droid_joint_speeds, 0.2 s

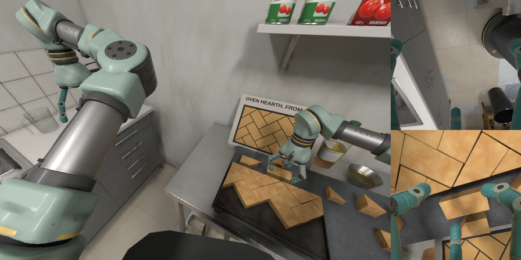R joints 88 50 -91 98 -125 110 172, 496 -296 145, -7 -2 -100, 94 34 -7, 75, tips 0 -46 147, 39 23 147, -39 23 146. L joints 112 -10 84 80 -63 -129 63, 485 434 379, 0 0 -100, 0 -100 0, 142, tips 0 82 147, 71 -41 147, -71 -41 147. Torso joints 480. Base. Camera 112 12 628, 77 11 -63, 14 -99 0

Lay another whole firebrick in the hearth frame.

[-0.66, -0.13, 1.05, -0.28, -0.83, 0.82, 0.00, 0.47, 0.000, 0.000, 0.000, 0.000, 0.000, 0.000, 0.000, 0.000, 0.000, 0.01, 0.00, 0.01, 0.00, -0.01, 0.00, 0.00, 0.00, 0.000, 0.000, 0.000, 0.000, 0.000, 0.000, 0.000, 0.000, 0.000, -0.002, 0.000, 0.000, 0.00]
